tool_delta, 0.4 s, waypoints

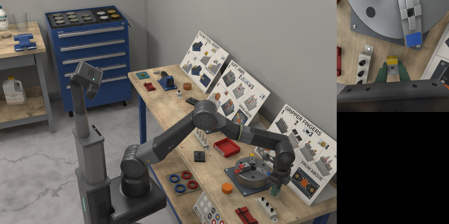R 502 1227 1191, 0 100 0, 72 0 69, 26. Base. Camera 2168, 1 56 83, 100 -1 0

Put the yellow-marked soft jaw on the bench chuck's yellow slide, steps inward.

R544516405500500542474 B500500500
